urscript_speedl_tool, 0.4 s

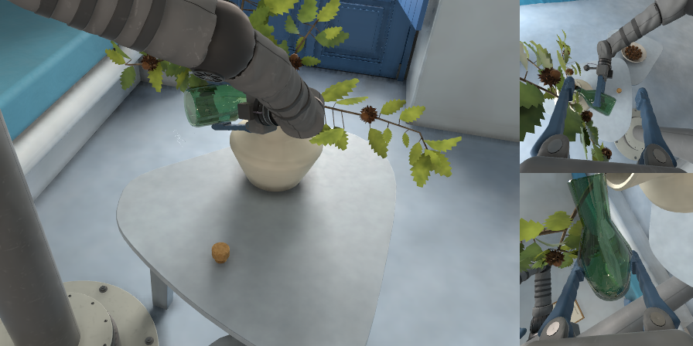R -72 586 938, -69 34 64, 11 92 -37, 88. L -101 342 957, 55 65 -52, -69 0 -72, 124. Camera 1318, 2 64 77, 100 -4 0

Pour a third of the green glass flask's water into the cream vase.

speedl(in_tool([0.001, -0.003, -0.001, -0.01, -0.01, 0.03]), a=5) # right
rq_move(93) # right
speedl(in_tool([0.000, 0.000, 0.000, 0.00, 0.00, 0.00]), a=5) # left
rq_move(0) # left
